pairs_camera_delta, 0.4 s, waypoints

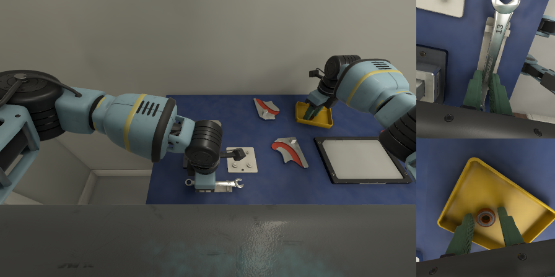R 403 -92 726, 0 59 81, 87 -40 29, 37. L -7 131 547, 0 59 81, -1 81 -59, 12. Base. Head 0 54. Camera 551, 0 -59 -81

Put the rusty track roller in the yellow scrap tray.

R: position x=+0 y=-5 z=-7 grip=-1 | L: position x=+0 y=+0 z=+0 grip=-12 | head pan=+0.0 tilt=-0.1
